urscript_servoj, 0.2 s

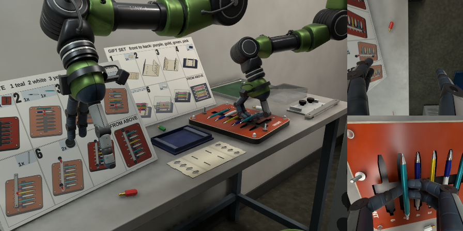R joints -65 10 75 27 -101 60, 228 174 32, 14 1 -99, 98 10 14, 7, tips 0 -12 129, 12 12 131, -12 12 131. L joints 80 38 56 -40 -95 -90, 120 827 187, 0 0 -100, -99 13 0, 126, tips 0 75 145, 12 -74 147, -12 -74 147. Torso joints 816. Base. Camera -395 1100 449, 69 -64 -34, -68 -73 -1
servoj([-1.1360, 0.1667, 1.3073, 0.4766, -1.7554, 1.0542]) # right
rq_move(240) # right
set_thumb([0.000, -0.012, 0.129]) # right
set_index([0.012, 0.012, 0.131]) # right
set_middle([-0.012, 0.012, 0.131]) # right
servoj([1.3888, 0.6622, 0.9805, -0.7011, -1.6571, -1.5777]) # left
rq_move(0) # left
set_thumb([0.000, 0.075, 0.145]) # left
set_index([0.012, -0.074, 0.147]) # left
set_middle([-0.012, -0.074, 0.147]) # left
set_torso([0.816])
set_base([0.000, 0.000, 0.0000])

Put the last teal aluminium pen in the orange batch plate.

servoj([-1.1544, 0.1489, 1.3185, 0.4545, -1.7259, 1.0578]) # right
rq_move(255) # right
set_thumb([0.000, -0.010, 0.128]) # right
set_index([0.012, 0.010, 0.130]) # right
set_middle([-0.012, 0.010, 0.130]) # right
